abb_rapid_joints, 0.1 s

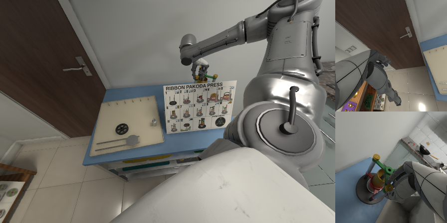R joints 96 88 -116 111 77 -90 147, 536 -577 221, 1 1 -100, -28 -96 -1, 19, tips 15 31 135, 26 67 136, 6 66 134, -11 46 60. L joints 62 69 -19 124 75 -106 57, 583 314 465, 0 0 -100, -100 0 0, 104, tips 9 10 133, 25 -112 135, 7 -113 135, -11 -113 131. Torso joints 749. Base. Head -35 50. Camera 118 -44 642, 52 -37 -77, -57 -82 0
T_ROB_R: MoveAbsJ [96.1,87.8,-115.7,111.3,77.3,-89.8,147.5], vmax, fine, tool0;
T_ROB_R: g_MoveTo 19.3;
T_ROB_R: Set_thumb [15.4,31.3,134.6];
T_ROB_R: Set_index [26.1,67.1,136.0];
T_ROB_R: Set_middle [6.4,66.5,134.3];
T_ROB_R: Set_ring [-10.7,46.1,60.3];
T_ROB_L: MoveAbsJ [61.7,69.3,-18.9,124.3,75.0,-106.2,56.8], vmax, fine, tool0;
T_ROB_L: g_MoveTo 103.7;
T_ROB_L: Set_thumb [8.8,9.9,133.1];
T_ROB_L: Set_index [24.9,-112.5,134.8];
T_ROB_L: Set_middle [6.5,-112.6,135.3];
T_ROB_L: Set_ring [-11.3,-113.2,131.3];
Set_torso [748.7];
Set_base [0.0,0.0,0.0];
Set_head [-35.0,50.4];

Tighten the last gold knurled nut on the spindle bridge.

T_ROB_R: MoveAbsJ [96.4,81.7,-114.8,100.5,92.6,-96.6,161.9], vmax, fine, tool0;
T_ROB_R: g_MoveTo 4.6;
T_ROB_R: Set_thumb [15.8,36.7,133.1];
T_ROB_R: Set_index [25.6,64.0,135.0];
T_ROB_R: Set_middle [7.0,65.1,134.1];
T_ROB_L: MoveAbsJ [61.8,69.3,-18.9,124.3,75.1,-106.3,56.9], vmax, fine, tool0;
Set_base [0.0,-0.1,0.0];
Set_head [-34.9,50.4];
